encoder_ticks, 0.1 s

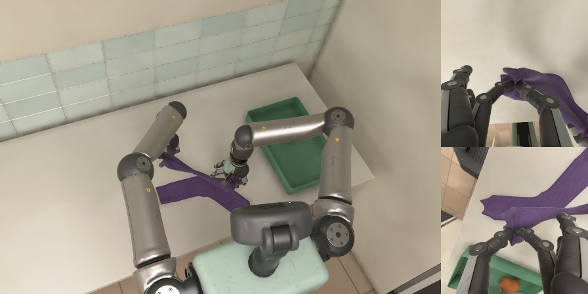R joints 107 35 -115 116 -71 6 130, 466 -166 948, -1 -1 -100, 79 62 -1, 0, tips 0 -11 145, 23 78 145, 0 6 146, -23 86 142. L joints 100 -1 -119 55 -72 24 -131, 650 36 951, 1 0 -100, -14 -99 0, 0, tips 0 10 145, 23 -78 145, 0 -7 147, -23 -83 143. Torso joints 761. Base. Camera -151 322 2364, 46 -30 -84, -39 -92 11
3264,2450,740,3362,1240,2120,3528,0,0,-11,145,23,78,145,0,6,146,-23,86,142,3190,2041,698,2671,1234,2322,556,0,0,10,145,23,-78,145,0,-7,147,-23,-83,143,761,0,0,2048

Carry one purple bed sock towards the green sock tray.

3268,2510,731,3361,1241,2111,3496,0,0,19,127,23,78,145,0,-33,117,-23,86,142,3188,2034,716,2682,1237,2305,593,0,0,-18,127,23,-78,145,0,35,115,-23,-88,140,761,0,0,2048
